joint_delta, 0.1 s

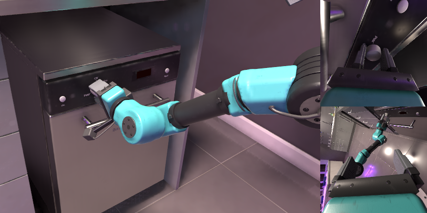R joints 15 27 131 120 39 49, 519 -178 951, 71 56 -43, 20 -75 -63, 94. L joints 0 107 26 -44 -41 -57, 949 37 646, 87 -49 -1, 17 30 94, 38. Camera 578 670 1056, 25 -82 -52, -94 -34 9

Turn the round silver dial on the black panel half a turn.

R500500500500500500500 L500500500500500500518
